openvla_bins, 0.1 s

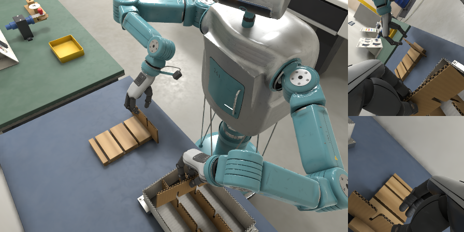R -115 -30 922, 0 64 77, -81 45 -38, 26, tips 15 26 125, 21 67 125, 4 67 125. L 42 166 684, -20 69 69, 59 65 -48, 2, tips 15 -36 125, 21 -51 126, 4 -55 126. Base. Camera 811, 0 -64 -77

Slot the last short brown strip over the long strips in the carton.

128 130 130 128 128 128 69 128 129 128 128 128 128 128 128 128 128 128 129 128 126 125 0 128 128 128 128 128 128 128 128 128 128 128 128
